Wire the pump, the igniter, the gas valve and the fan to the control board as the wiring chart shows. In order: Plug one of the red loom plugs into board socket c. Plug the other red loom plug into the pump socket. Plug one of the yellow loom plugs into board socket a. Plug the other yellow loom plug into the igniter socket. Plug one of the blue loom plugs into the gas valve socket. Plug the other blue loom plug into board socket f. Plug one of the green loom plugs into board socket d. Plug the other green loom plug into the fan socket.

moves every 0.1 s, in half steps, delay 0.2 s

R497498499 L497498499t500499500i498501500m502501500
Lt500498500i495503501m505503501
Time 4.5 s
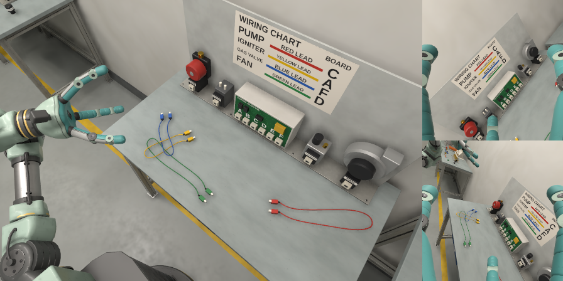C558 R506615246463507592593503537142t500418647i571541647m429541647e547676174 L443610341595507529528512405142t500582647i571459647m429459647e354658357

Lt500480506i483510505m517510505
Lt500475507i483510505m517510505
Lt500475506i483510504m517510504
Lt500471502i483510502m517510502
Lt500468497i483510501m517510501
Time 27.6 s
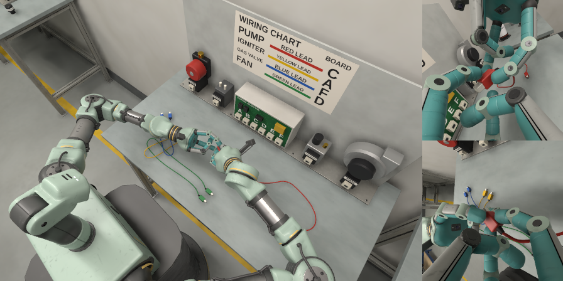C558 R502701364478565573517576437022t500528601i514504645m487504645e551673261 L498703365591502458458497409036t500471602i521488647m479488647e377698411

R534536536500518500500 L373510597486490503500
R549564567500538500500 L393510604467476509500
R556588591500558500500 L423504602446462511500e401526454
R555604609499576498500 L454498594431452515500e430498472
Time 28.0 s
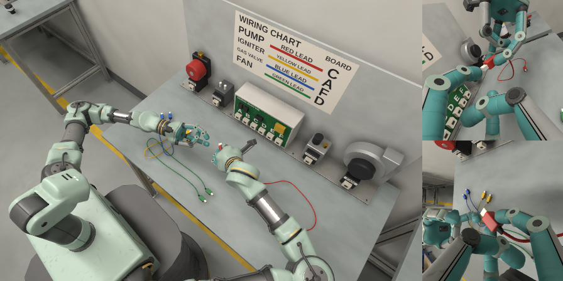C558 R504702366480565574515576437022t500528601i514504645m487504645e550674262 L484704375591501459460495409036t500471602i521488647m479488647e360703407

R555614616501586497500 L474498586421448517500
R554616616501592497500e429594643 L484500578419446518500
R554618612503594497500e412594646 L490506571417444519500e488432518
R557614609503588497500e399588640 L491514564418444522500e502434521
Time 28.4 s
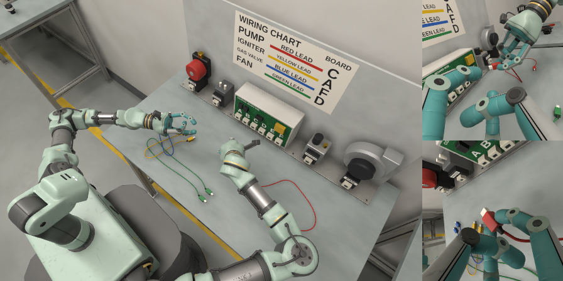C558 R514718381505566575493575434022t500528601i514504645m487504645e546684277 L475704391598499480481464409036t500471602i521488647m479488647e346704401

R561608603502578495500 L494524559418444527500
R558586589502556495500 L492532551420444530500
R552562574501534497500 L492536544420444532500
R537534548 L489540532421446534500
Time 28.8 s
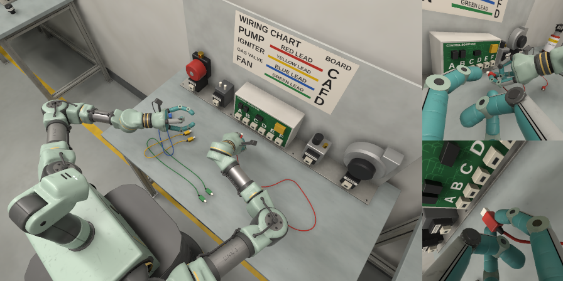C558 R524736399539565565465576445022t500528601i514504645m487504645e533697298 L473706403599507508511427433036t500471602i521488647m479488647e345694404

L488542524423446538500
R509502507 L486544514426448541500
L481542506429450542500
L478536498437456541500
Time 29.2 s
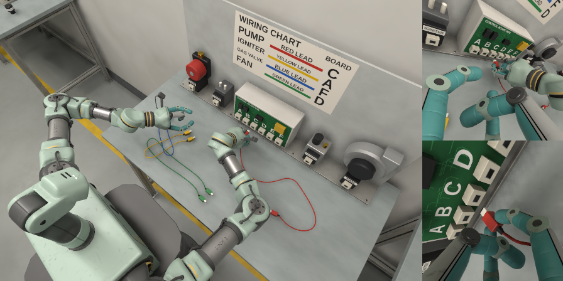C558 R531744409549565558458576450022t500528601i514504645m487504645e524700307 L472714411589535529541411482036t500471602i521488647m479488647e351688408

L474528495448462536500
L480516493466476527500
L487508494483486516500
hold
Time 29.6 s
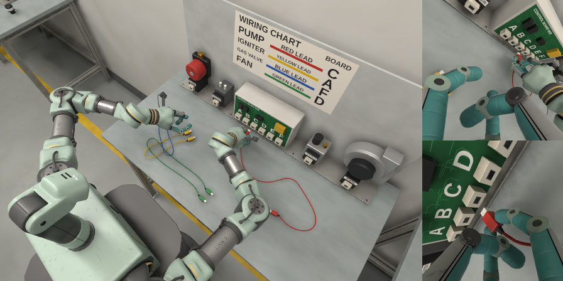C558 R531744409549565559458576451021t500528601i514504645m487504645e524700307 L468720412572562532558422522036t500471602i521488647m479488647e358684411

hold
hold
hold
hold
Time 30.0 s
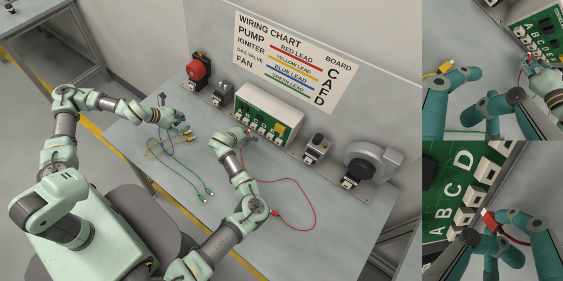C558 R531744409549565559458576451022t500528601i514504645m487504645e524700307 L467722412567567532561426528036t500471602i521488647m479488647e359683411

hold
R500496496
L502496495
hold
R500496496
L501498497
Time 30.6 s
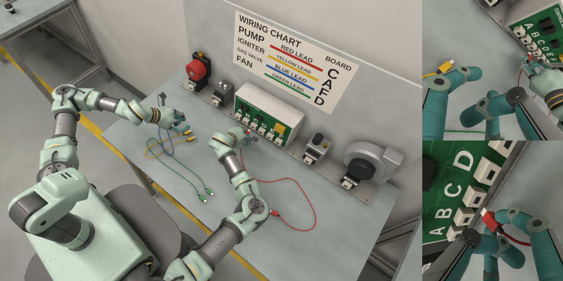C558 R531744409549565559458576451021t500528601i514504645m487504645e524700307 L467722412567567532561426528036t500471602i521488647m479488647e359683411

hold
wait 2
R509494505496502500500
R518492512491502499500
R519492516
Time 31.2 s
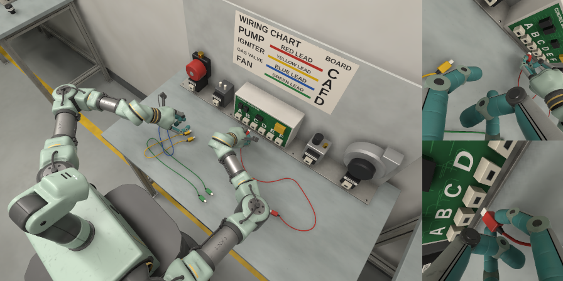C558 R531744409549565559458576451022t500528601i514504645m487504645e524700307 L467722412567567532561426528036t500471602i521488647m479488647e360683411

R517492515
R510496509
R509496507
R509496505
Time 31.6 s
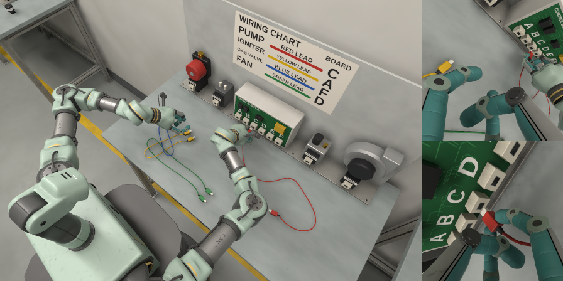C558 R534744411550567556458574448021t500528601i514504645m487504645e522698310 L467722412567567532561426528036t500471602i521488647m479488647e360683411

R509496507
R509496507
R509496507
R507496506
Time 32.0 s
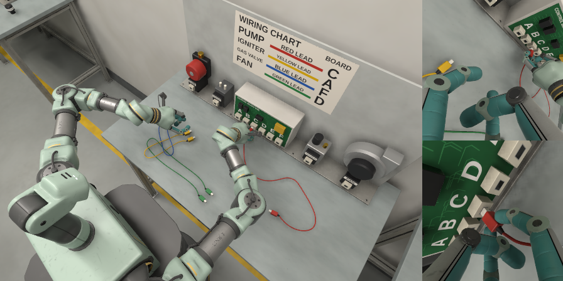C558 R535744413550567555458574448022t500528601i513504645m487504645e521698311 L467722412567567532561426528036t500471602i521488647m479488647e360683411

hold
hold
hold
hold
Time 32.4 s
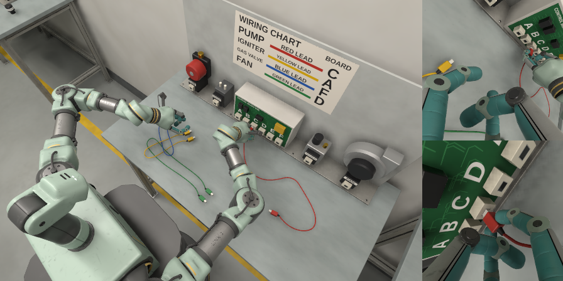C558 R536744414549567555458574448022t500528601i513505645m487505645e520697312 L467722412567567532561426528036t500471602i521488647m479488647e360684411

hold
Rt500500499i505503500m494504500
Ri507504499m493504499
Rm493504499
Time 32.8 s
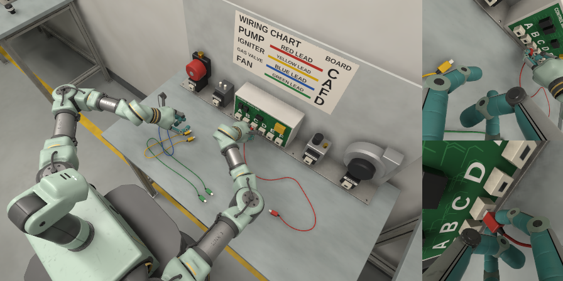C558 R536744414549567555458574448022t500528601i513505645m487505645e520697312 L467722412567567532561426528036t500471602i521488647m479488647e360684411

Ri508504499m492504499
Rt500500501i502502501m498502501
Rt500500502i499501502m501501502
Rm504500502
